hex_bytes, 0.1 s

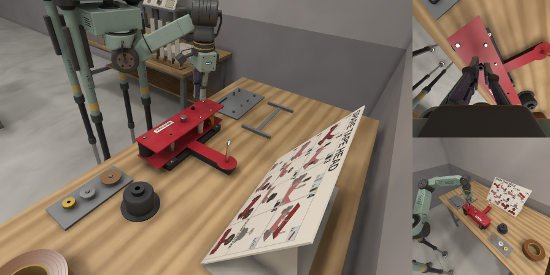R 3 366 715, 0 100 0, 39 0 -92, 10. Base. Camera 522, 3 61 79, 100 -5 0

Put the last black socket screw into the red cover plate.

731896802800800800FFB800800800
